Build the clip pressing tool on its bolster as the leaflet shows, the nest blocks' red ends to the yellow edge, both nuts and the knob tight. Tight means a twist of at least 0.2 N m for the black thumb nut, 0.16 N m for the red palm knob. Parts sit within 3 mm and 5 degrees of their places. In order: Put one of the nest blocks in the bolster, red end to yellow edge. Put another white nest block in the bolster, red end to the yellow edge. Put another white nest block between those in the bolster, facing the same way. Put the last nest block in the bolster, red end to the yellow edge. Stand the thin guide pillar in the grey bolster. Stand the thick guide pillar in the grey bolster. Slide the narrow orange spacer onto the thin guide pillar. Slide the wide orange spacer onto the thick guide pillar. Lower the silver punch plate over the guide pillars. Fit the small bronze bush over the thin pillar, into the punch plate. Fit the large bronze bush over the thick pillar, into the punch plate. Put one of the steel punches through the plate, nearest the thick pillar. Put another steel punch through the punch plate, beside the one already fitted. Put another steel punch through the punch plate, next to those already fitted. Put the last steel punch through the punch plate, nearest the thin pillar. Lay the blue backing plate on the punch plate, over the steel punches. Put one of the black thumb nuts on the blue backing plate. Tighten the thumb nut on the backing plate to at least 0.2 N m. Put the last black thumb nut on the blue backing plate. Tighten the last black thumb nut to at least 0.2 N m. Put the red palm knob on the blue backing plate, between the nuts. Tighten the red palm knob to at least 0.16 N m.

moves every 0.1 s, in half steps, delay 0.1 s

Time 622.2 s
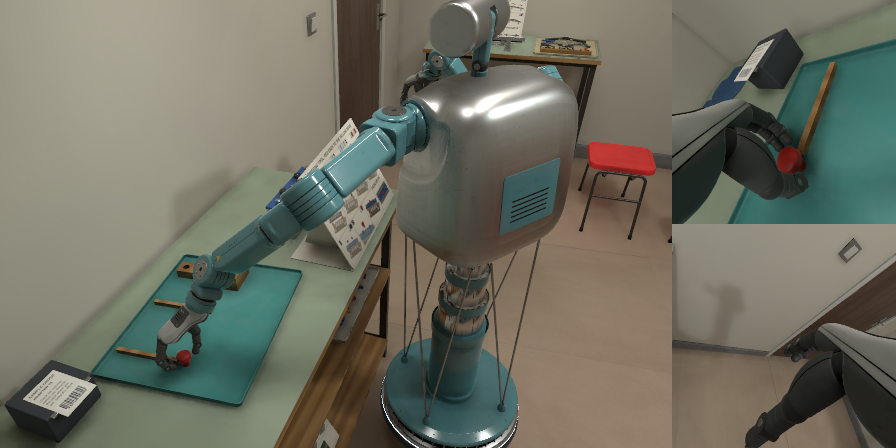C534 R562659669499600500450499586096t515488623i521606624m504606625e623663635 L409712444500600500577501564040t515480624i524425625m507425625e486619455

Lt500496500i500505500m500505500
Lt500496500i500505500m500505500
Lt500496500i500505500m500505500
Lt500501500i500505500m500501500
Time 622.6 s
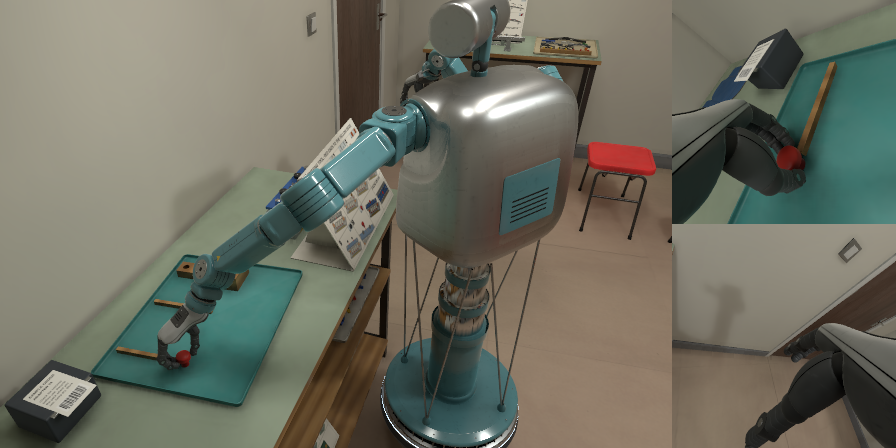C534 R562659669499600500450499586096t515488623i521606624m504606625e623663635 L409712444500600500577501564028t515475625i524432625m507431625e486619455

Lt500497499i500501499m500501499
Lt500490498i500502499m500504499
Lt501487497i499503499m500505498
hold
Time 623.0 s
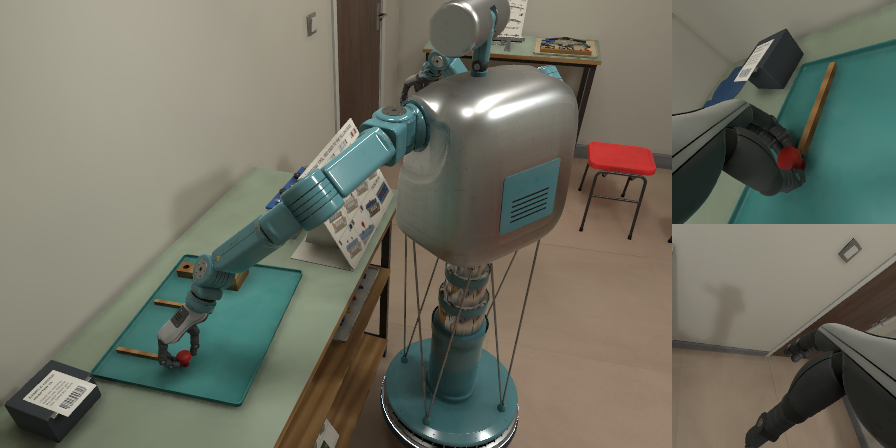C534 R562659669499600500450499586096t515488623i521606624m504606625e623663635 L409712444500600500577501564027t515474624i524433625m507432625e486619455

Li499506499m500506498
hold
Lm499507498
Lt501489497
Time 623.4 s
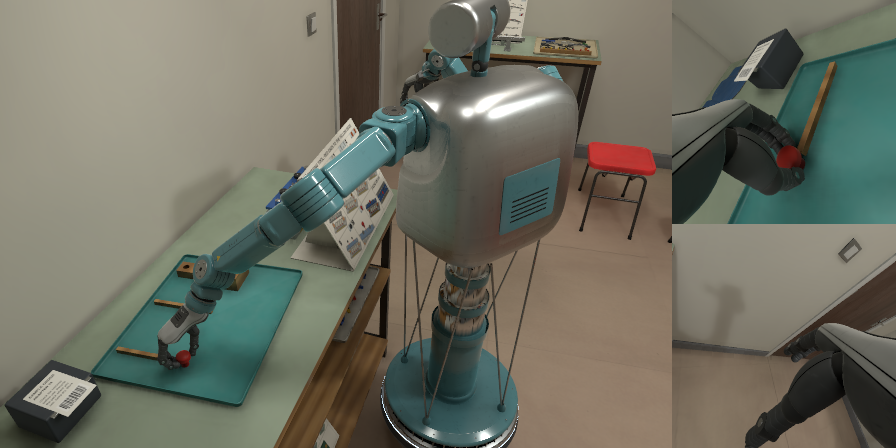C534 R562659669499600500450499586096t515488623i521606624m504606625e623663635 L409712444500600500577501564025t515473624i524433625m507432625e486619455

L500496500
L500490500t501488497m500506498
L501474502
L501460502
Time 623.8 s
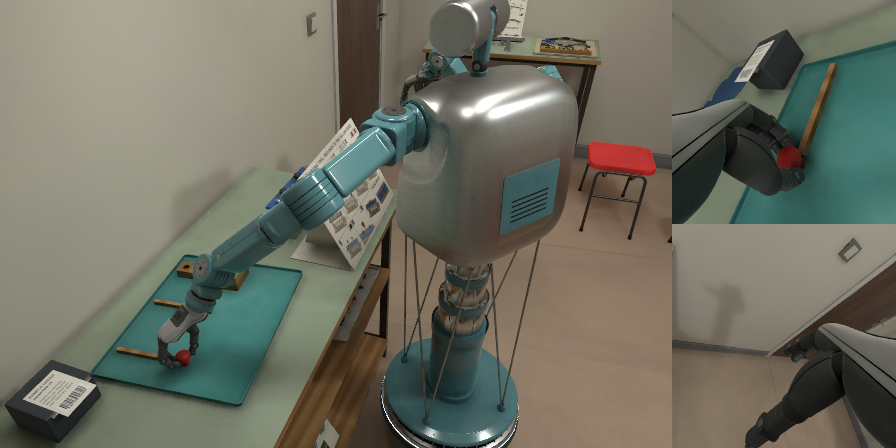C534 R562659669499600500450499586096t515488623i521606624m504606625e623663635 L409711444500600500577501564025t515473624i524433625m506433625e486618455

L501468502
hold
hold
L499500498
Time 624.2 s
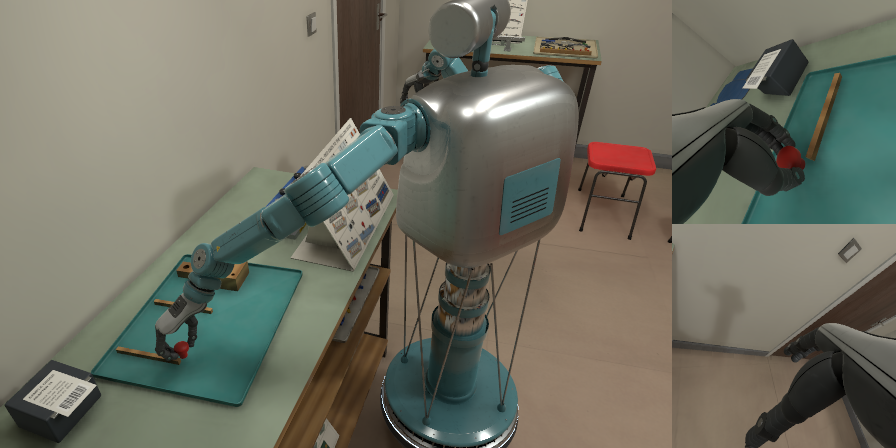C534 R562659669499600500450499586096t515488623i521606624m504606625e623663635 L409705445500600500577501564025t515473624i524433625m506433625e488615453

L501498502500502500500t501487497i499506498m500507498
L506494523499512498500
L515486548499522498500t501486497
L526478577502536499500
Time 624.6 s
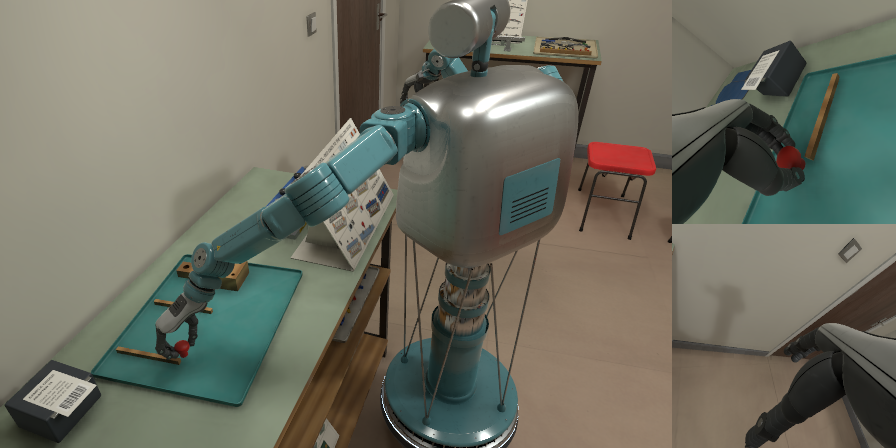C534 R562659669499600500450499586096t515488623i521606624m504606625e623663635 L410705446500600499579500561025t515473624i524434625m506433625e489615453

L537472599502548499500t501485496i499507498
L542468613500552500500m500508497
L542466620500554500500e526480489
L539468622502556499500
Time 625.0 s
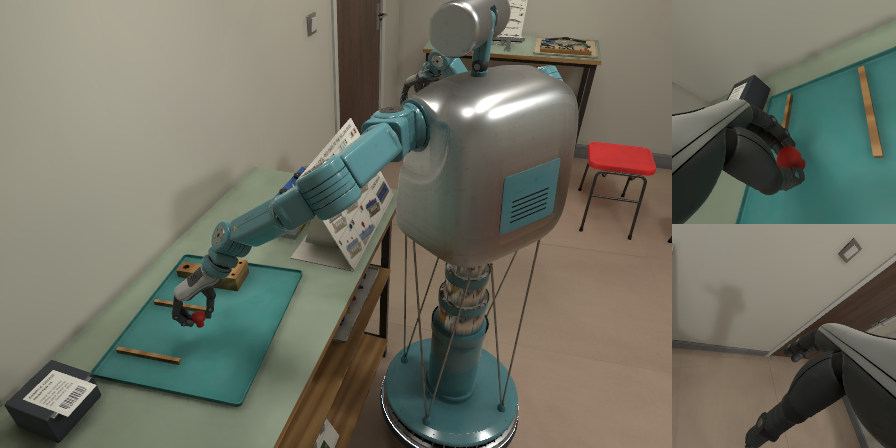C534 R562659669499600500450499586096t515488623i521606624m504606625e623663635 L417699466500600499594500534025t515473624i524434625m506433625e495609450

L539468622502556499500
L539468622502554499500
L536466619502554499500
L538464615502554499500
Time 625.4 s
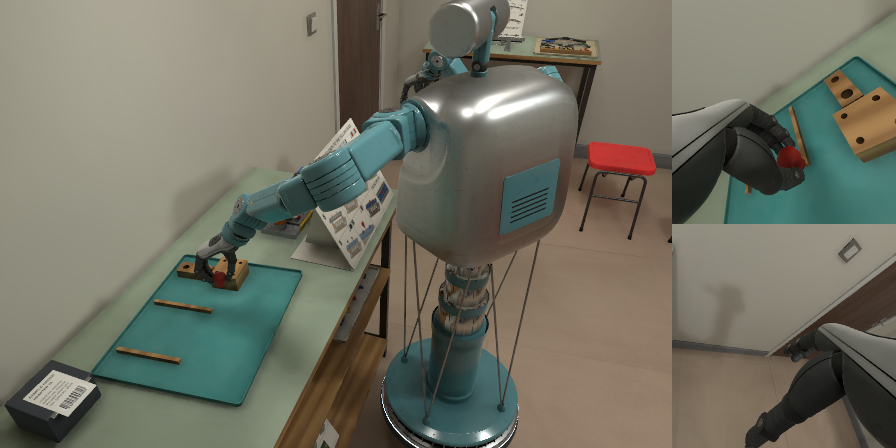C534 R562659669499600500450499586096t515488623i521606624m504606625e623663635 L425692492500600499600500494025t515473624i524434625m506433625e496605450

L540464614502556499500
L541464616500556497500
L539466617499554498500e461486525
L538468618500554500500
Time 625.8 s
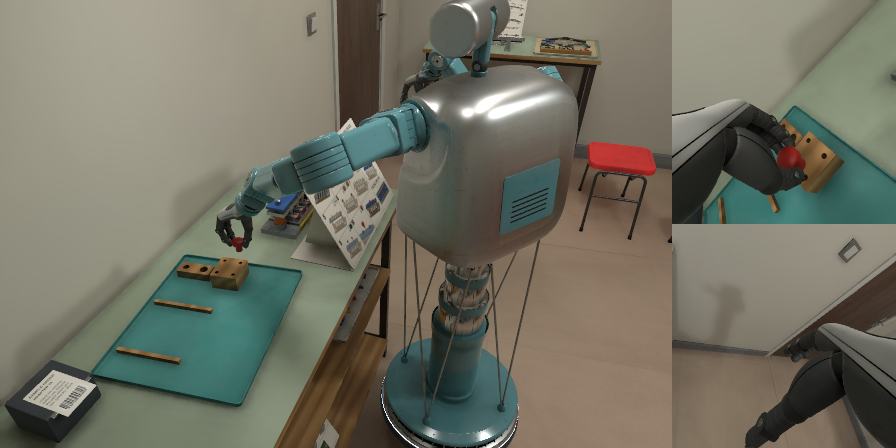C534 R562659669499600500450499586096t515488623i521606624m504606625e623663635 L435683520500600499587499450025t515473624i524434625m506433625e488598455

L537470616502554499500
L541482619502554499500
L544492623502556499500
L544498623500556500500
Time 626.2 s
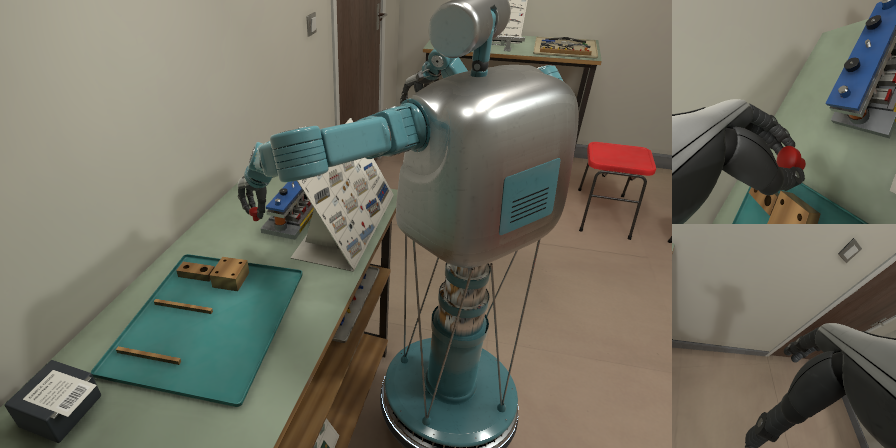C534 R562659669499600500450499586096t515488623i521606624m504606625e623663634 L442678542500600499564499423025t515473624i524434625m506433625e479598462

L545502621500556500500
L541504623502556499500
L538504625502556499500
L537506624500554500500
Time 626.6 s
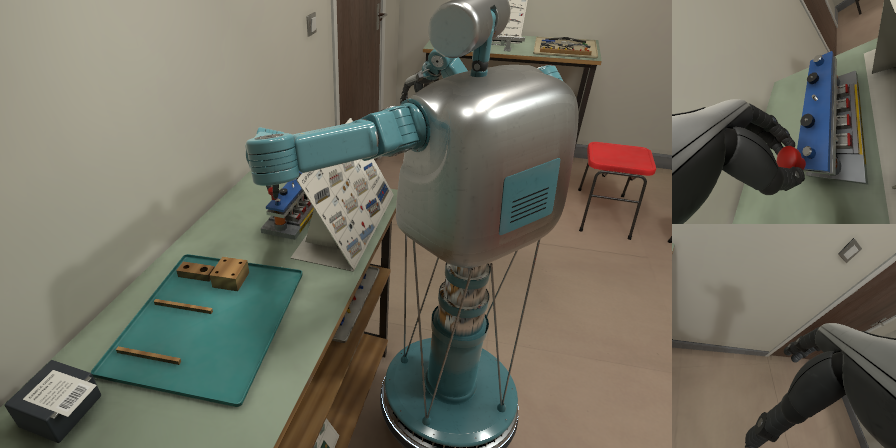C534 R562659669499600500450499586096t515488623i521606624m504606625e623663634 L452678569500600499527499404025t515473624i524434625m506433625e465609477

L537506616500552500500
L532506593503544500500
L525506566503532500500e486528567
L514506534500518500500
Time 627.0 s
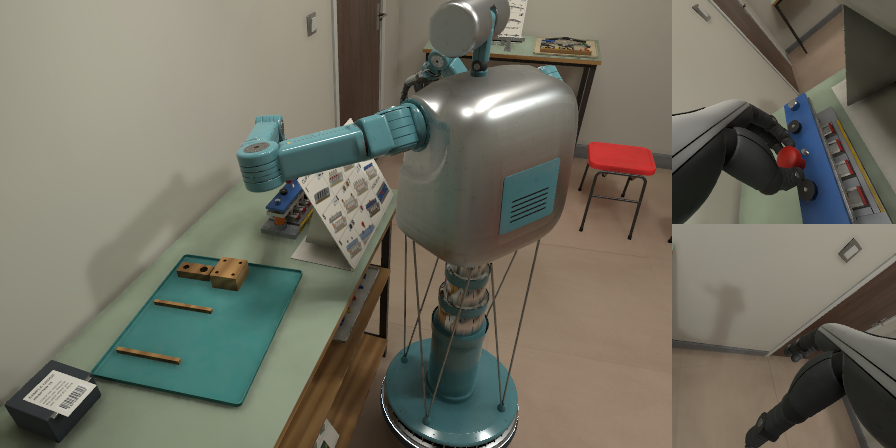C534 R562660669499600500450500586096t515488623i521606624m504606625e623663634 L459680593500600499489499401025t515473624i524434625m506433625e456623498

L505502511
hold
hold
L499512496501500502500
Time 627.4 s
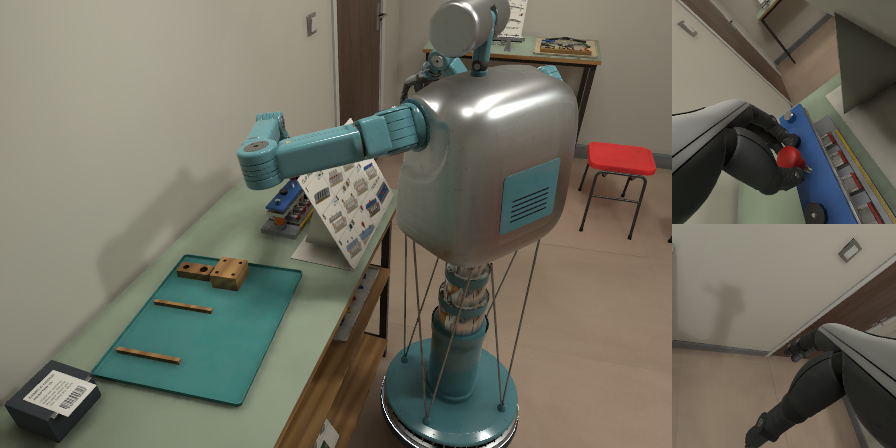C534 R562659669499600500450499586096t515488623i521606624m504606625e623663634 L461680597500600499481499402025t515473624i524434625m506433625e456625503

L499524496502500503500
L499526496
L500520497
L499512498
